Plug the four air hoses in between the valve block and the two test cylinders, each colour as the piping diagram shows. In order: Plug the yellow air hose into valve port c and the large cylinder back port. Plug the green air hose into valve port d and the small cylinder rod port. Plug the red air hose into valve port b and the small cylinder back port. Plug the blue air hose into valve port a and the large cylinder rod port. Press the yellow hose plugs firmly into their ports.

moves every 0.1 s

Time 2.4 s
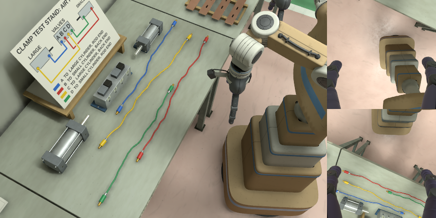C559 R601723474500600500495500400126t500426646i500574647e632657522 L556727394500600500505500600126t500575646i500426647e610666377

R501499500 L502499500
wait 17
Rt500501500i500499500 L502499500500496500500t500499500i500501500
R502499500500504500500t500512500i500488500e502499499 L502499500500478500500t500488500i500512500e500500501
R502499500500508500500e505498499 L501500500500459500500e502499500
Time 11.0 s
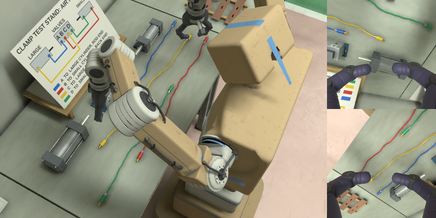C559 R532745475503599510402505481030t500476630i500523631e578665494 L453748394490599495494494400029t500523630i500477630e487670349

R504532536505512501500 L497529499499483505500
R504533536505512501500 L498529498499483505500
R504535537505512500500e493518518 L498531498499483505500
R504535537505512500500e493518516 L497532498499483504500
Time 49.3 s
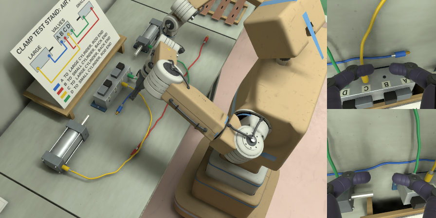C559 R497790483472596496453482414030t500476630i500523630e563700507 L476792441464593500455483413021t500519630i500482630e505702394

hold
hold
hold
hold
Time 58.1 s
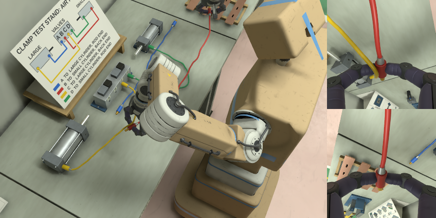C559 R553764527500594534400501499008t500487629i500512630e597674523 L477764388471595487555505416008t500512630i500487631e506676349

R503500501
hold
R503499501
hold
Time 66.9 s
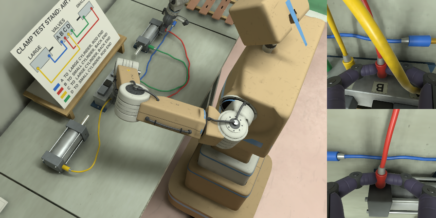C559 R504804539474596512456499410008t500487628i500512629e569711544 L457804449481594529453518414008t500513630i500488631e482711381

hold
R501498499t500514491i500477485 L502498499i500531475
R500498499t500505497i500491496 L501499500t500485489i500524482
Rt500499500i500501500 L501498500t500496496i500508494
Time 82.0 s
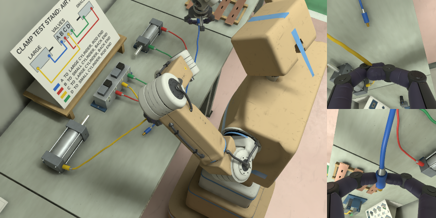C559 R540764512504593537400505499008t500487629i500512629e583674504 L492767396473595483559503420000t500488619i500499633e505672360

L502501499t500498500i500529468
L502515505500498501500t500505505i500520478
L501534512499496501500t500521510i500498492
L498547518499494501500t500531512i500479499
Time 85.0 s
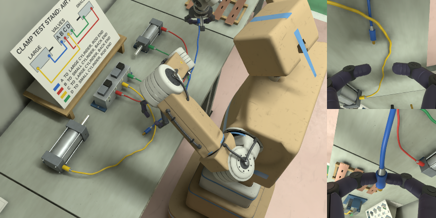C559 R541764512504593537400505499008t500487629i500512629e582674504 L493784406476594476572500430030t500524630i500477630e503688378

B497493500
B492482500
B487470500
B483461499
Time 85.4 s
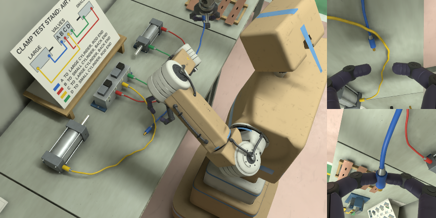C559 R548764518504593537400505499008t500487629i500512629e588674509 L500784411476594476572500430030t500524630i500477630e509688383

B481457499
B481457499
Ri500470476 B484464499
B488472500
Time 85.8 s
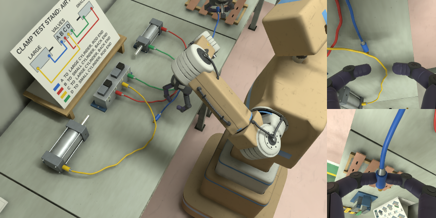C559 R563764530504593537400505499008t500487629i500512629e603674521 L515784424475594475571500430030t500524630i500477630e524688395

B494485500
hold
L499499498
hold
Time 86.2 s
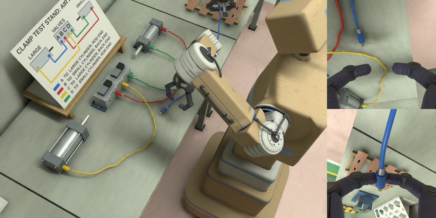C559 R564764531505593537400505499008t500487629i500512629e605674523 L516784425476594476571500430030t500524630i500477630e526688397

hold
hold
hold
hold
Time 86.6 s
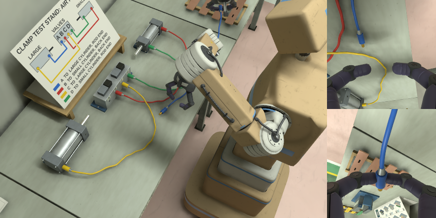C559 R565764532504593537400505499008t500487629i500512629e606674524 L517784425476594476571500430030t500524630i500477630e527688398

L490514504
L481529510
L478533512500499500500
L480528511
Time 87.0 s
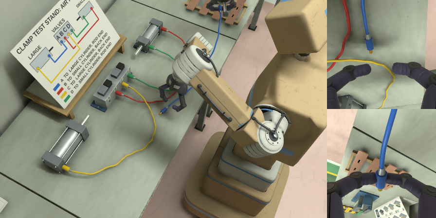C559 R564764532504593537400505499008t500487629i500512629e606674523 L509795429477594475572499431030t500524630i500477630e525696402

L483524509e495528509
L487519507
L493511503
L498503500
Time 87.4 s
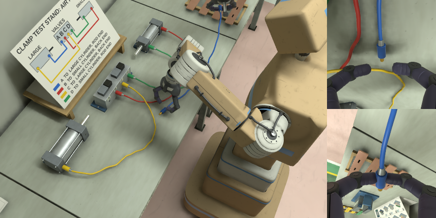C559 R564764531504593537400505499008t500487629i500512629e606674523 L504802432476594475572500431030t500524630i500477630e524705405

hold
hold
hold
L501512499t500497500i500503500
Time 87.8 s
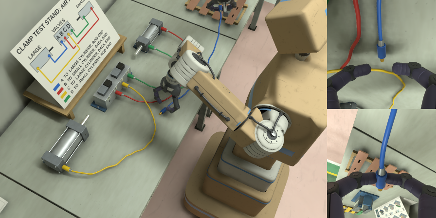C559 R565764531504593537400505499008t500487629i500512629e606674523 L504802432476594475572500431030t500524630i500477630e524705405

L502523499501499499500t500497498i500508497e495527503
L502524499t500498500i500502500
L501518498t500495498i500510496
L501509499t500500501i500498502
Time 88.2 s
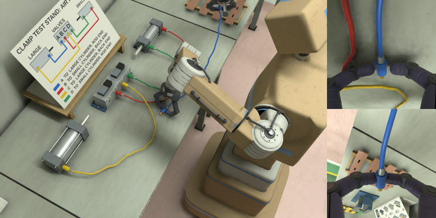C559 R564764531504593537400505499008t500487629i500512629e606674523 L505812432477594475573500431018t500519629i500484628e522713406

L501503499t500496498i500507497
Lt500502501i500495502
hold
hold
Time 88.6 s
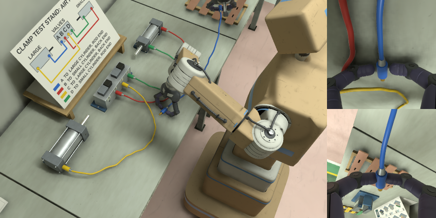C559 R565764531504593537400505499008t500487629i500512629e606674523 L505812432477594476573500431022t500520629i500482630e522714406

Lt500497501i500501501
Lt500494501i500504501
hold
Lt500496500i500505500
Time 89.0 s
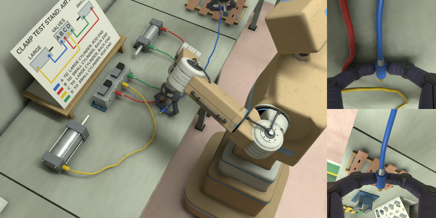C559 R565764531504593537400505499008t500487629i500512629e606674523 L505812432477594476573500431014t500515630i500484631e522714406

Lt500497500i500505500
Lt500497497i500508496
Lt500490492i500519487
Lt500484488i500526480
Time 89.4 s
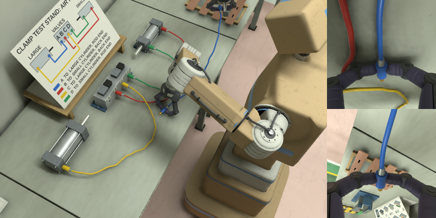C559 R565764531504593537400505499008t500487629i500512629e606674523 L505812432477594476573500431010t500514628i500487629e522714406

Lt500487492i500521486
R501498498500499500500 L501491499500502500500t500490495i500517491
R500498498500496500500 L501481499500504500500t500492497i500513494
R500498497500494499500 L501469500501506500500
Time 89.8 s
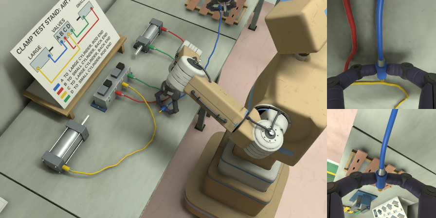C559 R564764531503593537400505495008t500487629i500512629e606674524 L505807432476594477570500428010t500514629i500487630e522711405

R500498496500493499500 L502460501501508501500t500492496i500514493
R499498494500491499500 L502452501501510501500t500491495i500514492
R499498494500490499500 L503449502502512500500t500489493i500518489e505462487
R498499495500490499500 L502448502502512500500t500487492i500520487e511456486
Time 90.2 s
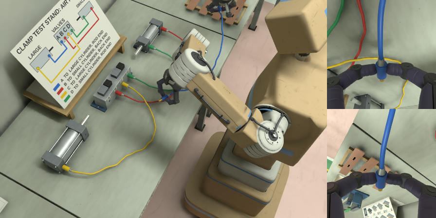C559 R564764530500593537402507483008t500487629i500512629e607674523 L505788434472595484558503418009t500513629i500487630e523697400

R498499495501490499500 L502450502501511500500t500485490i500523484e515459487
R499498495501491499500 L503454502501510500500t500484489i500525482e513468488
R499498495500493499500 L503461502501509499500t500482487i500528479e509477488
R499498496500494499500 L502467501501507499500t500482488e508482490
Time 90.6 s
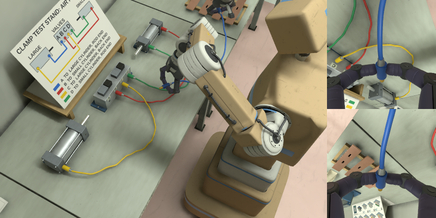C559 R563764528497593538405509471008t500487629i500512629e607673523 L506770436470595490546505411009t500513629i500487629e528682394

R499499496500495499500 L501472501501506500500t500486491i500523484
R500499497500496500500 L501483500t500489494i500519489
L501492499500501500500t500493496i500514493
R501498499500500500500
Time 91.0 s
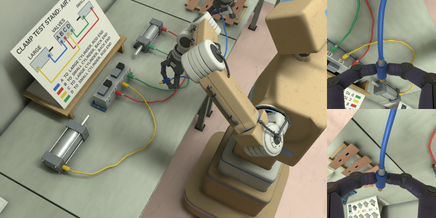C559 R563764528496593537406509467008t500487629i500512629e607673523 L506764436470595491542505409009t500514629i500487630e530678391

hold
hold
hold
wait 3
B500501500
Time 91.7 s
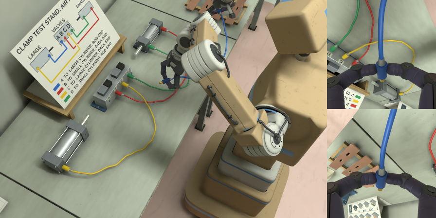C559 R563764528496593537406509467008t500487629i500512629e607673523 L506764436470595491542505409010t500514629i500488630e530678392

B502507500
B505517500
B508528500
B511538500
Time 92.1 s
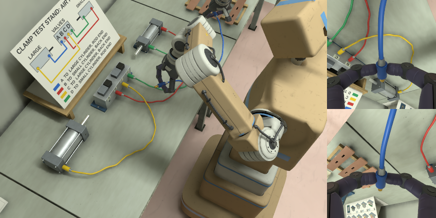C559 R557764522496593537406509467008t500487629i500512629e602673518 L500764430469595491542505409010t500514629i500488630e525678386

B514547500
B516555500
B518561501
B519563501
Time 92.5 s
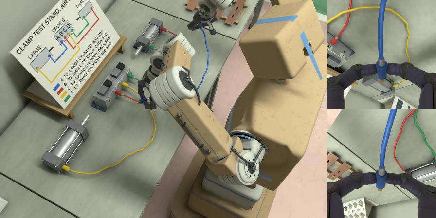C559 R540764504496593537406509467008t500487629i500512629e587673501 L483764412470595491542505409010t500514629i500488630e510678370

Rt500517490i500470475 B520567500
B519566500
B519565501
B518562501
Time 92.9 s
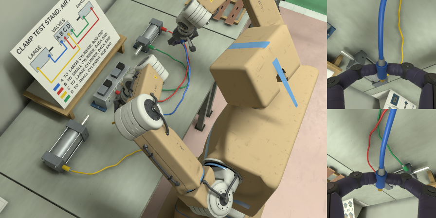C559 R520764483496593537406509467008t500486629i500512629e567673481 L464764391469595491542505409010t500514629i500488630e490678349

B517560500
B515551500
B513545500
B510535501
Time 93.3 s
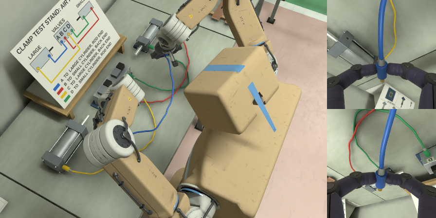C559 R504764467496593538406510467008t500486629i500512629e551673464 L448764375470595491542505409010t500514629i500488630e474678332

B507524500
B504514500
hold
hold
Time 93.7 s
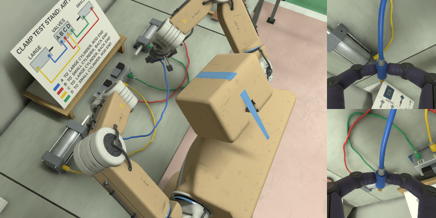C559 R501764463496593538406509467008t500486629i500512629e546673459 L445764371470595491542505409010t500514629i500488630e469678327

hold
hold
hold
hold
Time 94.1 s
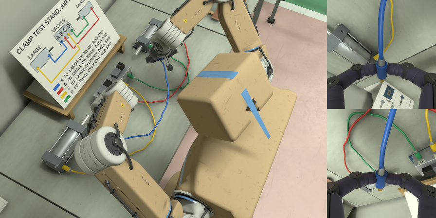C559 R501764463496593537406509467008t500486629i500512629e546673459 L445764371470595491542505410010t500514629i500488630e469678327

hold
hold
R491498487500494499500 L506499507501508500500
R481498475500487498500 L510499515502516501500
R476499469500484498500 L512498518503519501500
